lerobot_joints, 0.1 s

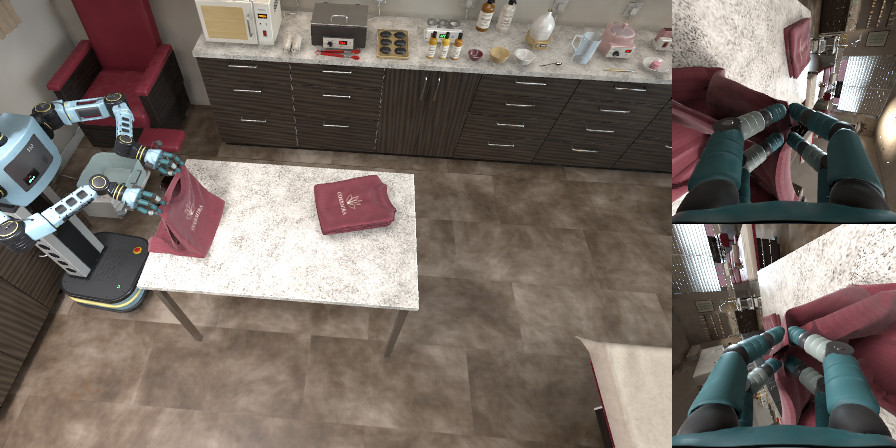R joints 94 29 -92 92 -146 64 77, 687 -84 285, 89 3 -46, -46 1 -89, 0, tips 18 -5 131, 19 10 132, -19 7 131, -19 -9 132. L joints 86 35 -82 96 -151 70 70, 680 122 284, 89 3 -46, 46 -1 89, 0, tips 19 11 129, 19 -5 127, -19 -8 128, -19 10 129. Torso joints 681. Base. Camera 1504 -877 1540, -9 55 -83, 99 17 1
{"right_j1.pos": 94.1, "right_j2.pos": 29.5, "right_j3.pos": -91.9, "right_j4.pos": 91.9, "right_j5.pos": -145.6, "right_j6.pos": 64.3, "right_j7.pos": 76.7, "right_grip.pos": 0, "right_thumb_x.pos": 18.2, "right_thumb_y.pos": -5.1, "right_thumb_z.pos": 131.3, "right_index_x.pos": 18.6, "right_index_y.pos": 10.4, "right_index_z.pos": 131.5, "right_middle_x.pos": -18.6, "right_middle_y.pos": 7.4, "right_middle_z.pos": 131.3, "right_ring_x.pos": -18.6, "right_ring_y.pos": -8.7, "right_ring_z.pos": 131.7, "left_j1.pos": 85.9, "left_j2.pos": 34.5, "left_j3.pos": -81.8, "left_j4.pos": 96.4, "left_j5.pos": -150.5, "left_j6.pos": 69.6, "left_j7.pos": 70.1, "left_grip.pos": 0, "left_thumb_x.pos": 18.8, "left_thumb_y.pos": 10.8, "left_thumb_z.pos": 129.3, "left_index_x.pos": 18.6, "left_index_y.pos": -5.5, "left_index_z.pos": 127.1, "left_middle_x.pos": -18.6, "left_middle_y.pos": -7.7, "left_middle_z.pos": 128.0, "left_ring_x.pos": -18.6, "left_ring_y.pos": 9.5, "left_ring_z.pos": 129.4, "t1.pos": 681.5, "forward.pos": 0.0, "left.pos": 0.0, "turn_left.pos": 0.0}

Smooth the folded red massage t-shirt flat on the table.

{"right_j1.pos": 96.4, "right_j2.pos": 26.5, "right_j3.pos": -89.5, "right_j4.pos": 84.6, "right_j5.pos": -131.2, "right_j6.pos": 66.8, "right_j7.pos": 66.3, "right_grip.pos": 0, "right_thumb_x.pos": 18.2, "right_thumb_y.pos": 18.7, "right_thumb_z.pos": 117.0, "right_index_x.pos": 18.6, "right_index_y.pos": -23.7, "right_index_z.pos": 109.6, "right_middle_x.pos": -18.6, "right_middle_y.pos": -25.0, "right_middle_z.pos": 109.2, "right_ring_x.pos": -18.6, "right_ring_y.pos": 24.6, "right_ring_z.pos": 109.1, "left_j1.pos": 88.6, "left_j2.pos": 31.3, "left_j3.pos": -79.5, "left_j4.pos": 89.4, "left_j5.pos": -137.7, "left_j6.pos": 72.7, "left_j7.pos": 61.7, "left_grip.pos": 0, "left_thumb_x.pos": 18.2, "left_thumb_y.pos": -6.4, "left_thumb_z.pos": 120.5, "left_index_x.pos": 18.6, "left_index_y.pos": 15.8, "left_index_z.pos": 114.0, "left_middle_x.pos": -18.6, "left_middle_y.pos": 15.9, "left_middle_z.pos": 113.3, "left_ring_x.pos": -18.6, "left_ring_y.pos": -17.3, "left_ring_z.pos": 112.4, "t1.pos": 681.5, "forward.pos": -0.2, "left.pos": 0.0, "turn_left.pos": 0.0}
